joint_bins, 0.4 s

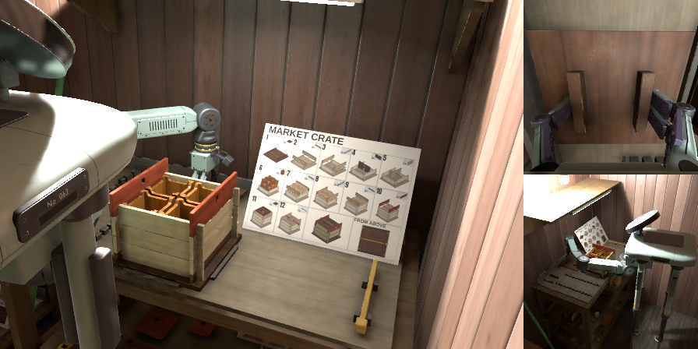R joints -33 104 89 86 76 92 46, 781 -106 42, 0 0 -100, -99 16 0, 105. Torso joints 602. Base. Camera -379 -470 663, 90 15 -41, 19 -98 6

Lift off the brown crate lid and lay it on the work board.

128 127 129 128 129 127 128 206 128 128 128 128
